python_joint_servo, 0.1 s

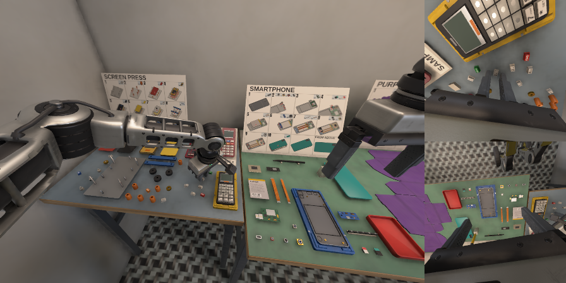R joints 104 73 -70 129 -64 112 -118, 289 -277 250, 0 0 -100, 0 100 0, 110. L joints 91 9 -108 85 80 -80 121, 473 22 22, 18 16 -97, -67 74 0, 19. Torso joints 405. Base. Camera 127 -3 442, 80 -3 -60, -3 -100 0
right.servo_j([1.815, 1.273, -1.219, 2.254, -1.119, 1.963, -2.056])
right.gripper.move(0.110)
left.servo_j([1.593, 0.156, -1.879, 1.485, 1.399, -1.390, 2.103])
left.gripper.move(0.019)
torso.move(0.405)
base.move(0.000, 0.000, 0.000)

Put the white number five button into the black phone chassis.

left.servo_j([1.626, 0.174, -1.853, 1.510, 1.419, -1.413, 2.055])
